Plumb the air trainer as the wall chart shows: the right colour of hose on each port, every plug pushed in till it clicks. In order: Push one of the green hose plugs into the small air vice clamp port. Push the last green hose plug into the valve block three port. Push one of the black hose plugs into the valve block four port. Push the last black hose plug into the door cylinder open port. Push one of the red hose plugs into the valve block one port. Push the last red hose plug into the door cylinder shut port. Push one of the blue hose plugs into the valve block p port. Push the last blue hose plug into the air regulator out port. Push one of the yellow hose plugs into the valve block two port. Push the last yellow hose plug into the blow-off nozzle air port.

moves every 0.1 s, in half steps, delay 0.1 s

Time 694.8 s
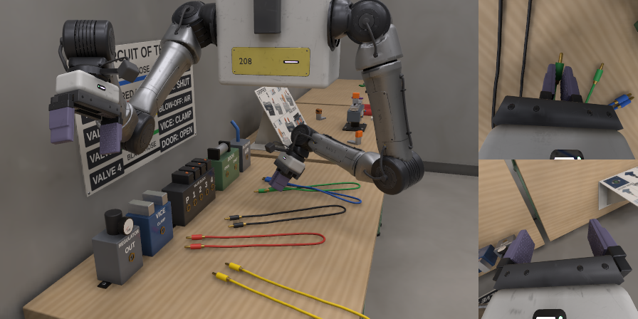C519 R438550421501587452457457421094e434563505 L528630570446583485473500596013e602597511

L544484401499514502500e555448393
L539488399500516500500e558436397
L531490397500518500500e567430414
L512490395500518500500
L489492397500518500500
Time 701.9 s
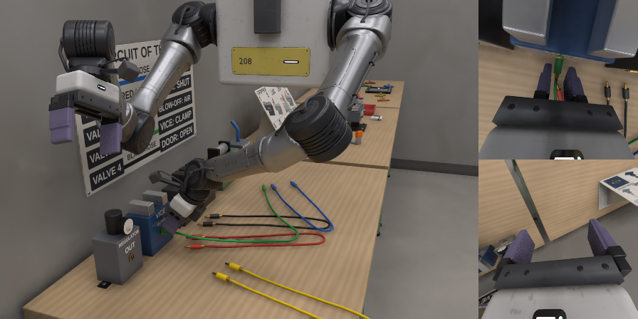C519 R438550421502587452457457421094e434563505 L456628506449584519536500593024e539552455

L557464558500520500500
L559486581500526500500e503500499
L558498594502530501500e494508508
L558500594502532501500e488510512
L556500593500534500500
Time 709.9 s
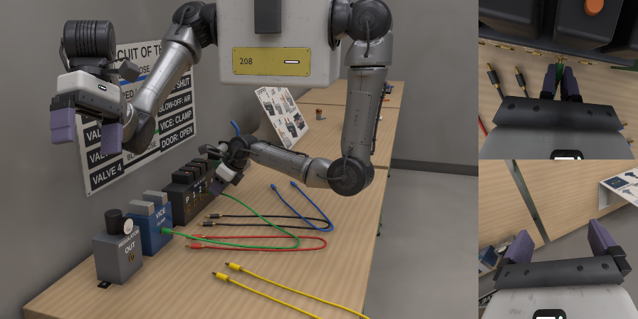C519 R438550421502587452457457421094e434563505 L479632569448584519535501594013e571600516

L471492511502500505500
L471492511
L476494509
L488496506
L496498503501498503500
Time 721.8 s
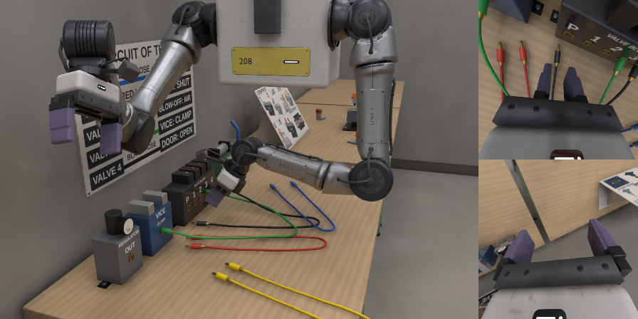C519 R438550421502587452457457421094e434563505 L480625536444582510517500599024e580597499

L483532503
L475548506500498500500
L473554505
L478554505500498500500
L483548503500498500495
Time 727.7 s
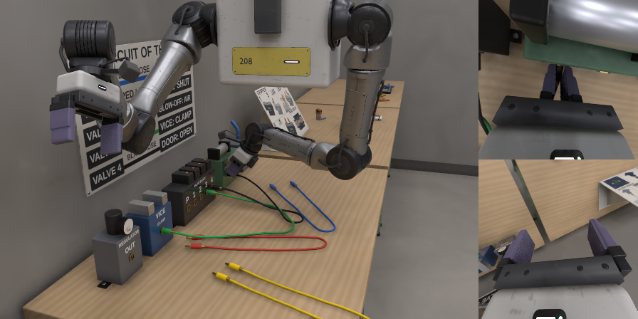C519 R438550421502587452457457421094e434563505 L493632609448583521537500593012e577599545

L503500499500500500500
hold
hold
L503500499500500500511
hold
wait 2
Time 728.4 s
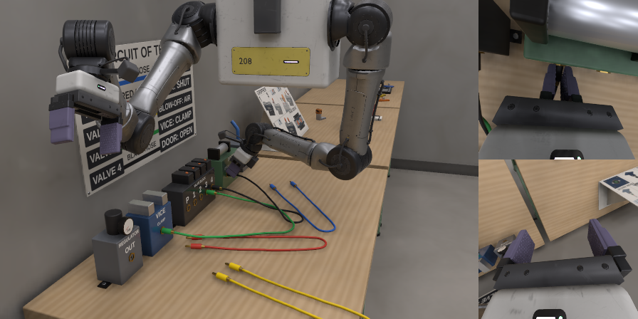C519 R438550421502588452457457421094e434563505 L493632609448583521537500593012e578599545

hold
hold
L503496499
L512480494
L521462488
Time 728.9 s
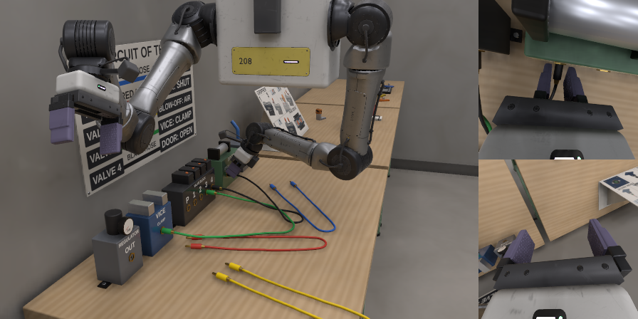C519 R438550421502588452457457421094e434563505 L494631609448583521537500593023e578599545

L523450465500498500500
L519448436500496500500e523506460
L503466409500494500500e517508441
L486488394499492502500e507508433
L475498389499490502500e502506430
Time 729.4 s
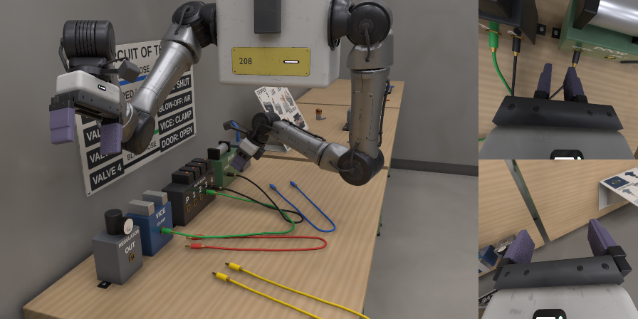C519 R438550421502587452457457421094e434563505 L497620594447583520534499594023e584600537

L476500387500490500500
L476500387500490500500
L478500388498490499500
L478500388498490499500
L478500388500490500500e500490429
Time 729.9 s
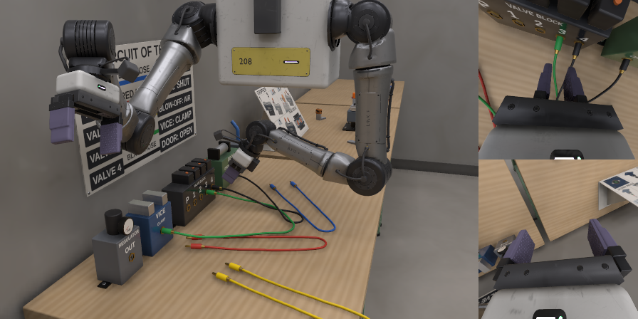C519 R438550421502587452457457421094e434563505 L491620564446583514525500597023e584600519

L476502387500490500500e498488428
L476500387499490502500e498486433
L477500390499490502500e501486436
L479500390500490500500e500484438
L478504388500490500500e500480440
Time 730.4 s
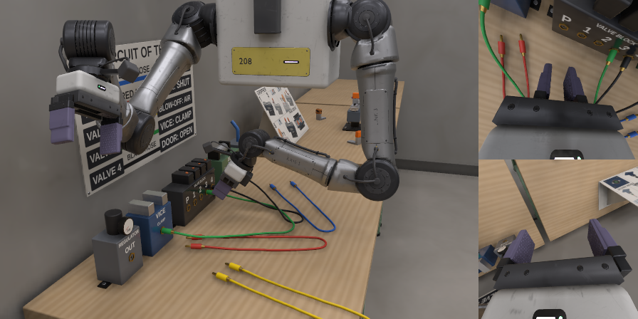C519 R438550421501587452457457421094e434563505 L484620535444582509516500599023e584597501

L480508389500492500500
L482516397500494500500
L487520410500494500500
L491518434
L494514457
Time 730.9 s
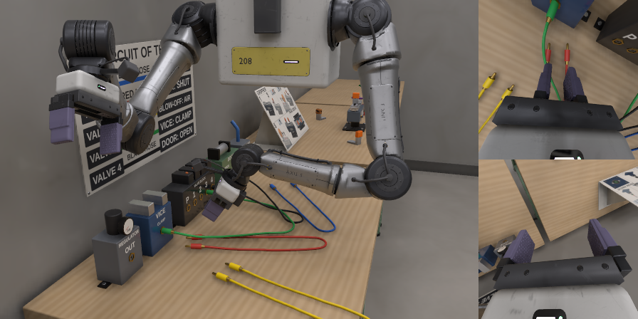C519 R438550421501587452457457421094e434563505 L479624508444582506510500599023e584592487

L497508479
hold
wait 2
L500500500
hold
hold
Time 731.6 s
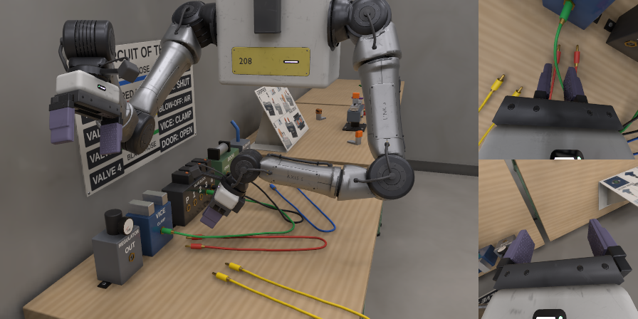C519 R438550421502587452457457421094e434563505 L478625504444582506510500600023e584591484

L494508517
L488520534500502500500
L484528548500504500500
L485534546
L488542530
L493548514
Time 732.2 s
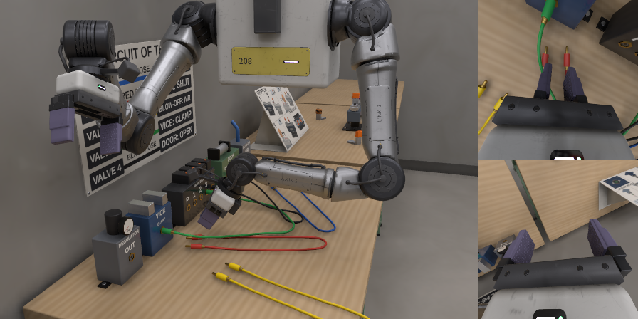C519 R438550421502588452457457421094e434563505 L476630512444582507512500599023e581593490

L496542500
L498530495
L496516480
L494504466
L495500455
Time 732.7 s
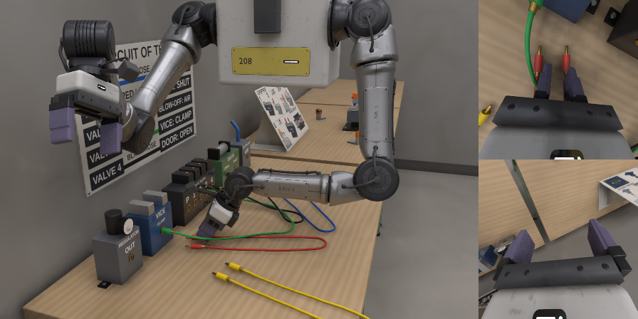C519 R438550421502588452457457421094e434563505 L474640513444582507512500599023e580594493

L494500457
L492506474
L491512491500502500495
L491514500
L493514501
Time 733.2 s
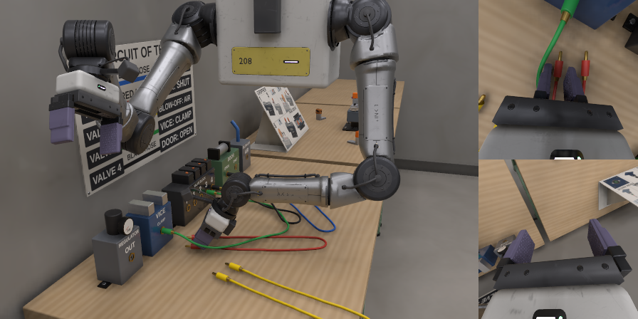C519 R438550421502588452457457421094e434563505 L472641505444582507512500599023e578593488

L495508502
hold
hold
L497502501500500500481
hold
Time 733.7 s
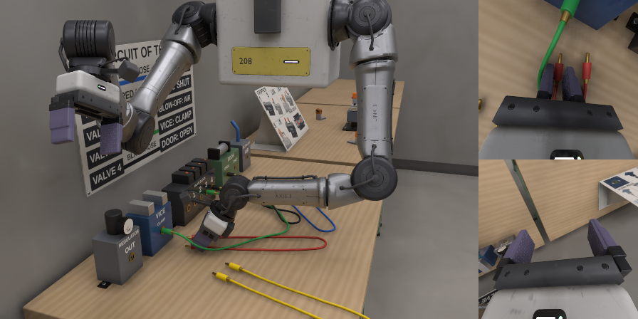C519 R438550421502587452457457421094e434563505 L471643505444582507512500599015e577593489

hold
L500502500
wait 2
L501486516e503500499
L502466534500502500500
L499444553500508500500
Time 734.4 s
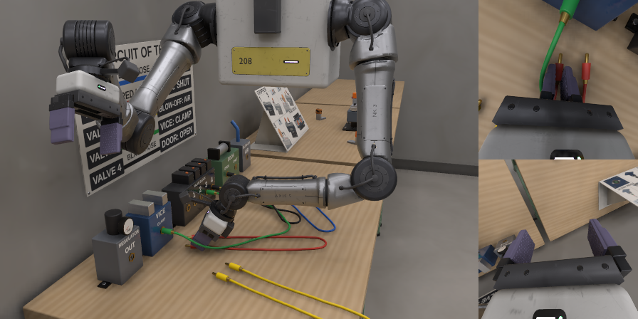C519 R438550421502587452457457421094e434563505 L471642506444582507512500599012e577593489

L499434568500514500500
L508440581500518500500
L521456592500522500500
L535478599500522500500
L543496600500520500500
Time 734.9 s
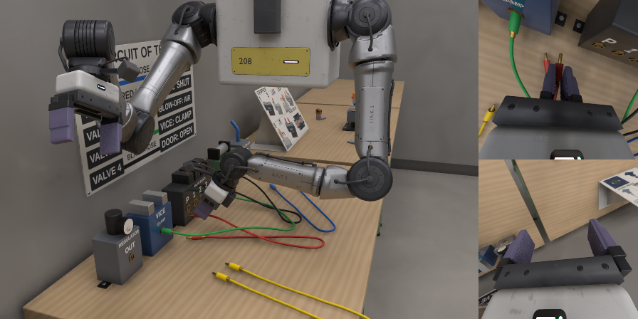C519 R438550421502587452457457421094e434563505 L474627525445582514525500597012e576594491

L529512593502516501500
L506524580500510500500
L486526553500506500500e477508529
L479522526e476504513
L486512507e485500504
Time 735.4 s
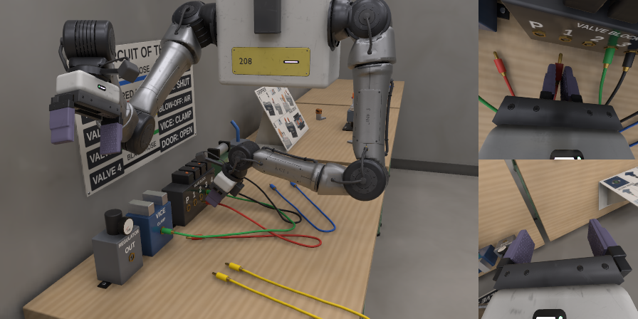C519 R438550422502588452457457420094e434563505 L479631547447582521537500593012e576597501

hold
hold
hold
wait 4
L493500501
L487498505499498497500
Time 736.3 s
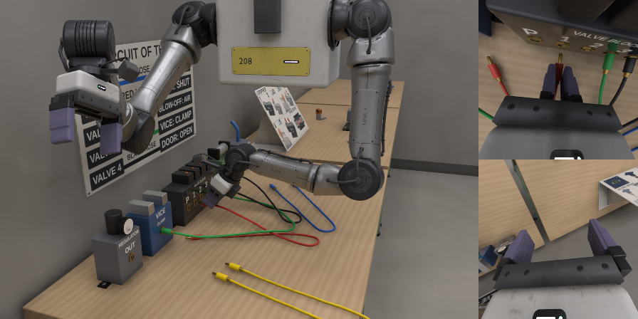C519 R438550421502587452457457421094e434563505 L477632548447582521537500593012e574597502

L481498507
L481500507
L484500506
L484498506502500501500
L480498506501500503500
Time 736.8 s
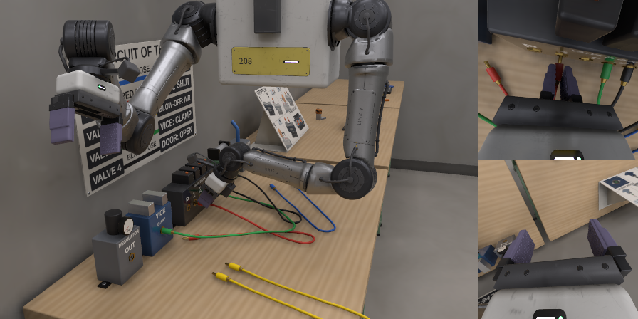C519 R438550421502587452457457421094e434563505 L473632549448583520537500593012e570597504

L474496508
L471494511500500504500
L471492511502500505500
L471492511
hold
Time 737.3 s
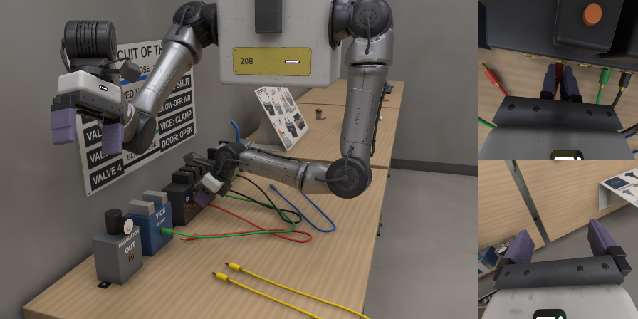C519 R439550421502587452457457421094e434563505 L470632550448583521537500593012e567597505

L487496505502500505500
L493498501500500504500
L498500499499500502500
L502500496
L504500497
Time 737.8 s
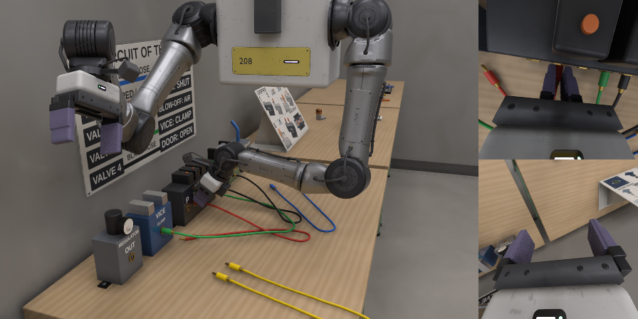C519 R438550421502587452457457421094e434563505 L470632550448583521537500593012e567597505

hold
hold
L501500498
hold
hold
hold
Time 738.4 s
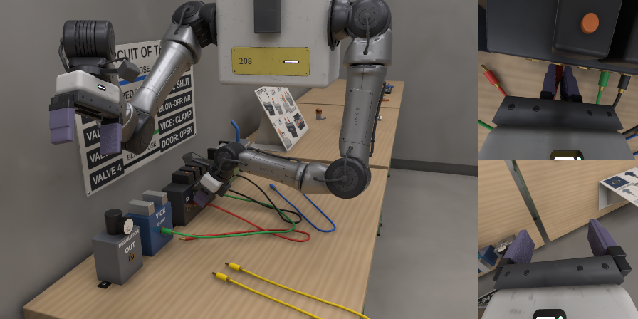C519 R438550421502588452457457421094e434563505 L470632550448583521537500593012e567597505

L501500498500500500511
hold
hold
hold
hold
hold
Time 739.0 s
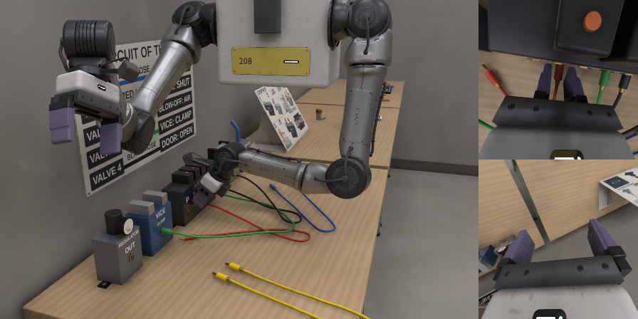C519 R438550421502587452457457421094e434563505 L470632550448583521537500593023e567597505

L505494498
L516478494
L526464483500496500500
L527458466500488500500
L521464455500478500500
L510478451500470500500
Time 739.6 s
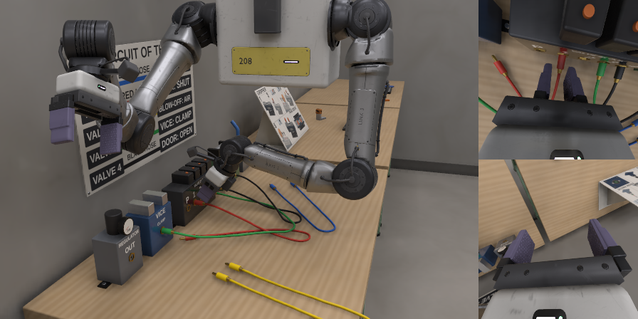C519 R438550421502587452457457421094e434563505 L474626546447583519533500594023e572597503

L502494453499464502500
L497502454499462502500
L496506456499462502500
L495506455499464502500
L495506454501464503500
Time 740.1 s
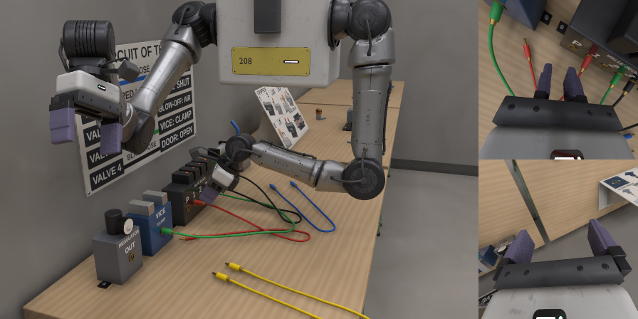C519 R438550421502587452457457421094e434563505 L475623534443582501503500600023e578599507

L495506449499462502500e503504517
L495506449499468502500
L495504455500482500500
L496504467500492500500
L499502484
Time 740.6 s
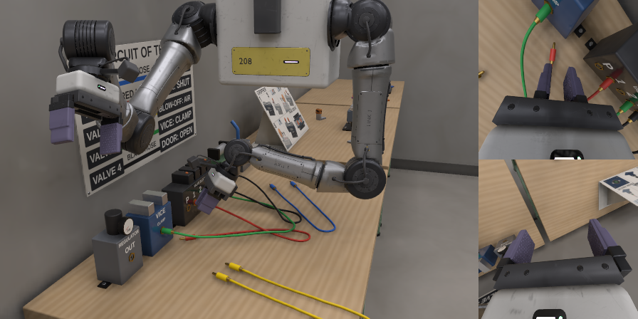C519 R438550421502588452457457421094e434563505 L473625521444581486475500597023e578599510

L500500496
hold
hold
hold
L486512496
L472526493500502500500
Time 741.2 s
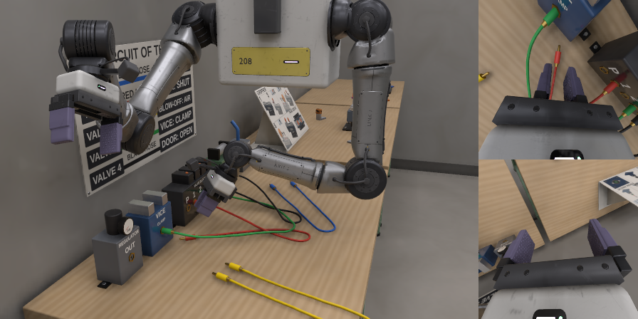C519 R438550421502587452457457421094e434563505 L473625519444581485474500597023e578599510

L464542492
L468552492500502500500
L482554496500502500500
L494550499
L499540502
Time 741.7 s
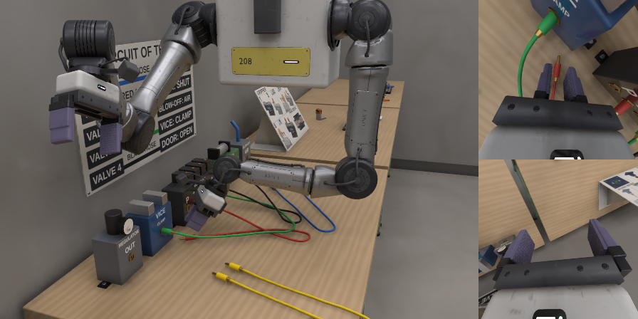C519 R438550421501588452457457421094e434563505 L466636517444581486475500597023e572599510

L500528500
L500514500
hold
hold
hold
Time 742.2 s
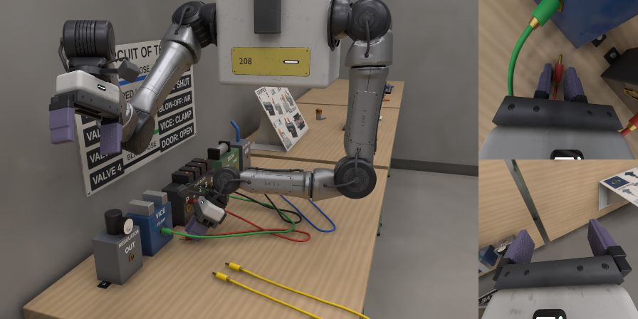C519 R438550421502587452457457421094e434563505 L466642518444581486476500597023e572599511

hold
L502500501500500500495
L504500502500500500476
L504502502
L502504501
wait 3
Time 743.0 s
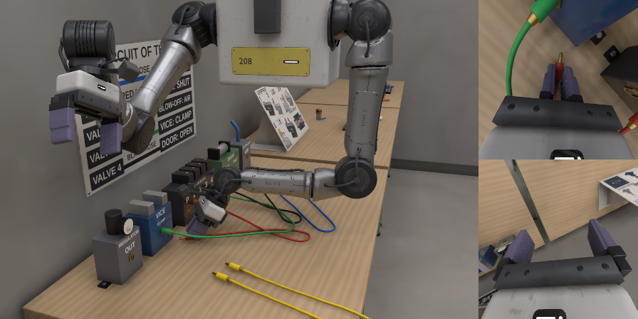C519 R438550421502588452457457421094e434563505 L466642518444581486475500597013e573599511

hold
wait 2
L509482495
L518458491e517498482
L530432492500502500500e527496475
L537420502500504500500e532496480
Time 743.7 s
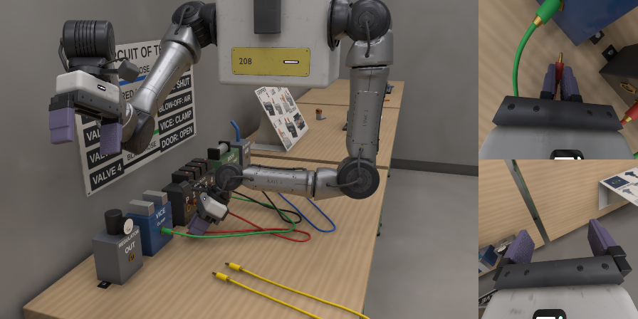C519 R438550421502588452457457421094e434563505 L468638517444581486476500597012e575599510

L543432536500510500500
L545456572500514500500
L544480598500516500500
L541496606500516500500
L536502606500518500500e521504539
